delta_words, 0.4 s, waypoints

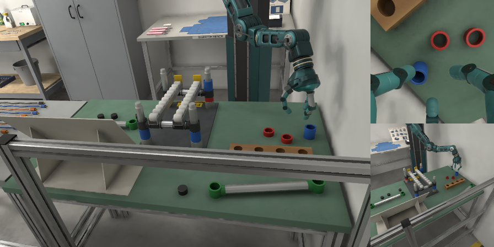R 343 546 857, 0 100 0, -20 0 98, 53, tips 0 -35 153, 30 18 153, -30 17 153. Base. Camera 664, -6 54 84, 99 11 0

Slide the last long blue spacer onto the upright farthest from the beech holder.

R right 2 tipaway 0 open 1i500500500m500500500 B537502564
